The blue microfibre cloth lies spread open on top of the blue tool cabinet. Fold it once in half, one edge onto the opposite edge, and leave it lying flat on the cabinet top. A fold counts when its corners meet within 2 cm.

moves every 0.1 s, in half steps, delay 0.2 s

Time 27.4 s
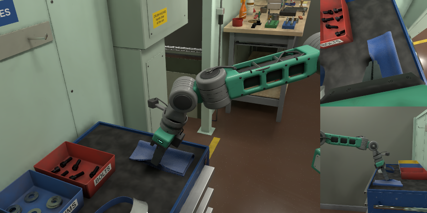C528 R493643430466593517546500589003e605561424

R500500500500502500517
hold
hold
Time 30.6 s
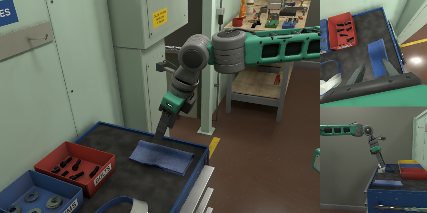C528 R500616430467593518546500589060e614552424

done
